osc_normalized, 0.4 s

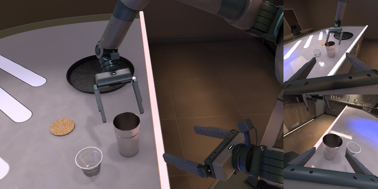R 572 -470 129, 40 69 -60, 86 -50 0, 128. L 607 -187 215, -3 -91 -42, -100 3 0, 128. Camera 1048 70 790, -57 -53 -62, -67 74 -3

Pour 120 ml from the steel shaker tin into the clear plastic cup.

[0.175, 0.293, -0.250, 0.000, 0.000, 0.000, -1.00, 0.003, 0.001, -0.001, 0.000, 0.000, 0.000, -1.00]
